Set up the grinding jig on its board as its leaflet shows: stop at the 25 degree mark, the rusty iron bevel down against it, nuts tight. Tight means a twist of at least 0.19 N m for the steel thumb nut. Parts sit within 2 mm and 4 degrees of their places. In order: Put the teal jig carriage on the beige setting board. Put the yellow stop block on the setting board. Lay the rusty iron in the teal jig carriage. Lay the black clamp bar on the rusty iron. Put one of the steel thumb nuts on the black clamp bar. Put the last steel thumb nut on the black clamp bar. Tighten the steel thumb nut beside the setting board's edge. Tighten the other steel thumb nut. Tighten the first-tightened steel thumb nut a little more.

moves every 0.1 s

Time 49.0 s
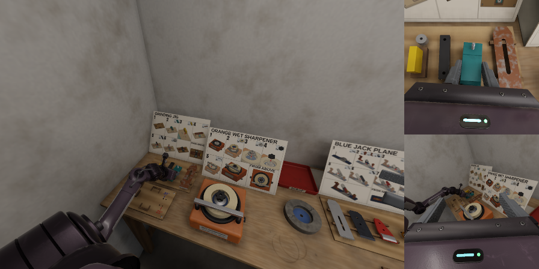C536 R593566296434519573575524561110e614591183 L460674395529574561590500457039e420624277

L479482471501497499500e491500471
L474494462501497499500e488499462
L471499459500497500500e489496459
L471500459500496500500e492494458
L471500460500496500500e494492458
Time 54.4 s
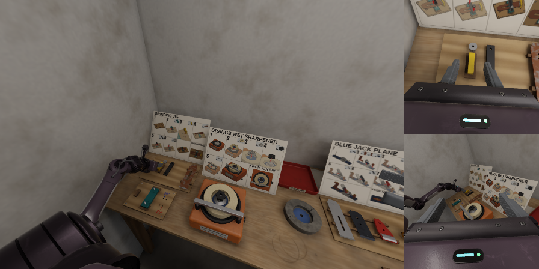C536 R593566296434519573575524561110e615591184 L433667405522571567595500468049e413618282

hold
hold
hold
hold
L501504502500500500481
L502510505
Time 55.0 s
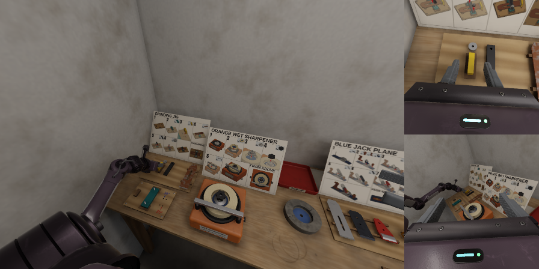C536 R593566296434519573575524561110e615591184 L434669406522571567595500468049e414618283

L502515508
L503517509e510501512
L502514507e510502510
L502510504
hold
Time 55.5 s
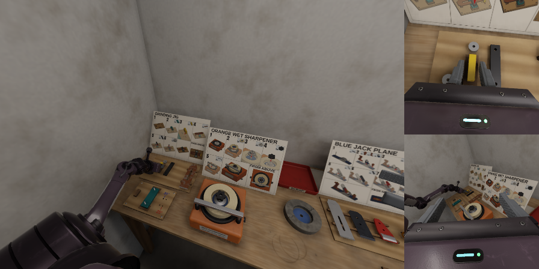C536 R593566296434519573575524561110e615591183 L435676410522571567595500468030e417619288

L500500499
hold
hold
L500499499500501500470
hold
